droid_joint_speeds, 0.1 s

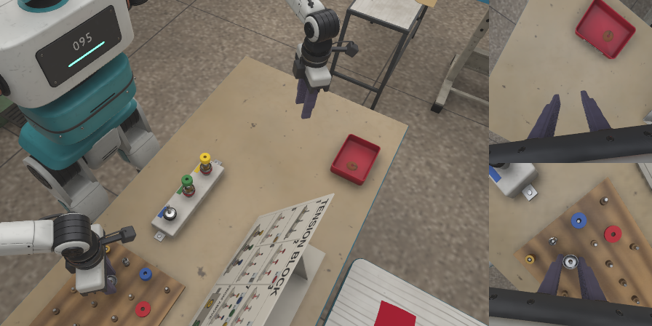R joints 103 59 -122 112 -91 69 3, 412 -296 17, 0 0 -100, 75 -66 0, 31. L joints 107 49 -111 79 103 -84 75, 534 338 130, 0 0 -100, 73 -68 0, 44. Torso joints 380. Base. Camera 801 -361 915, -30 48 -83, 82 58 3

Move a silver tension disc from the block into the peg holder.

[0.02, 0.00, 0.00, 0.02, -0.02, 0.03, 0.02, 0.64, 0.00, 0.01, 0.00, 0.01, 0.00, 0.00, 0.00, 0.66, -0.001, 0.000, 0.000, 0.00]
